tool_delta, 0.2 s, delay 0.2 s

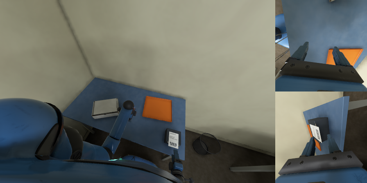R 272 835 97, 23 50 83, -13 87 -48, 42. L -53 792 379, 4 99 13, 32 -14 94, 82. Base. Camera 933, 0 77 64, 100 0 0

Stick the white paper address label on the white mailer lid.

R499497509500500500500 L500500500 B500500500
